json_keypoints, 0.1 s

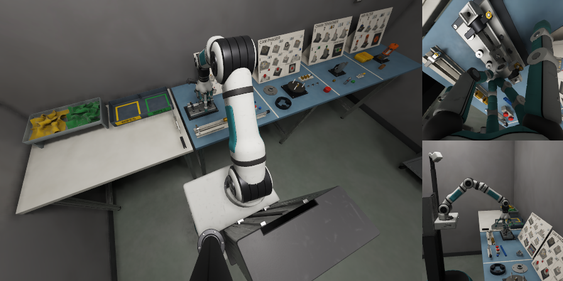R 656 -77 117, -3 0 -100, -1 -100 0, 5, tips 0 -11 146, 100 -32 140, 6 9 146, -6 8 147, -89 -29 145. Base. Camera 5 160 783, 46 -20 -87, -39 -92 0
{"arm": {"points": [659.2, -76.4, 236.7, 656.0, -64.1, 116.7, 655.7, -89.2, 116.7], "thumb": [0.0, -10.8, 146.4], "index": [99.6, -32.3, 140.2], "middle": [5.8, 8.7, 146.5], "ring": [-6.0, 8.4, 147.0], "little": [-89.2, -28.7, 144.8]}, "base": [0.0, 0.0, 0.000]}

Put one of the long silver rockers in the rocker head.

{"arm": {"points": [661.4, -76.2, 236.8, 659.4, -55.4, 116.8, 658.9, -96.4, 116.8], "thumb": [0.0, 19.0, 122.8], "index": [99.5, -32.2, 140.7], "middle": [-8.3, -14.2, 127.4], "ring": [9.2, -18.4, 124.0], "little": [-89.3, -28.6, 144.7]}, "base": [0.1, 0.2, 0.001]}
